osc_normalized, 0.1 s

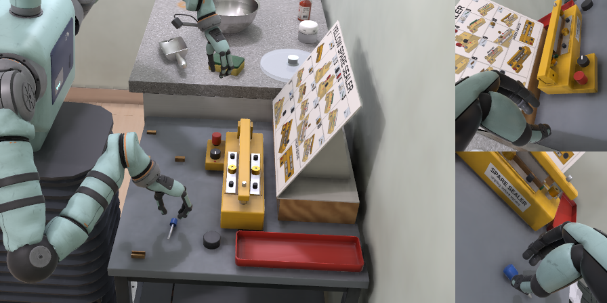R 363 -178 845, 0 1 -100, 100 -5 0, 24, tips 13 21 104, 17 58 105, 4 58 105. L 444 234 988, 0 0 -100, -71 71 0, 25, tips 13 -20 104, 18 -58 105, 4 -58 105. Base. Camera 491 -1170 1769, -1 80 -60, 100 4 4

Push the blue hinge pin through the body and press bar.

[0.008, 0.010, -0.012, -0.003, 0.003, -0.037, 0.40, 0.000, 0.000, 0.000, 0.000, 0.000, 0.000, 0.000, 0.000, 0.000, 0.000, 0.000, 0.000, 0.000, 0.000, 0.000, 0.39, 0.000, 0.000, 0.000, 0.000, 0.000, 0.000, 0.000, 0.000, 0.000, 0.000, 0.000, 0.000]
